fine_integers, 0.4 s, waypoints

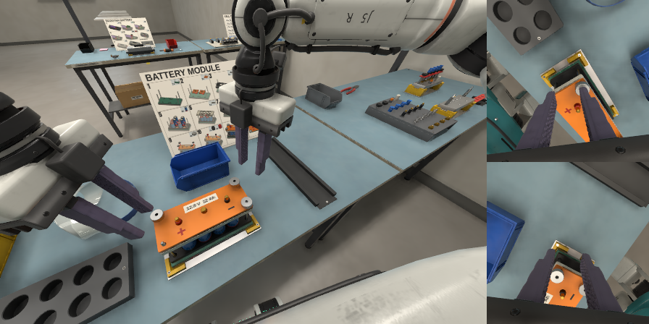R 398 -115 153, 0 0 -100, -84 -54 0, 40. L 324 119 150, -5 -24 -97, 98 -22 1, 37. Base. Camera 148 -23 425, 67 -20 -71, -28 -96 0
39762,-11539,15269,27570,-15022,27,4031,32436,11873,14957,23187,18514,-2820,3667,0,0,0

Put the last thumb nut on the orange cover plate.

38499,-7709,14424,30968,-5148,61,3731,29054,21990,13706,23563,18873,-2287,3667,-5,5,2
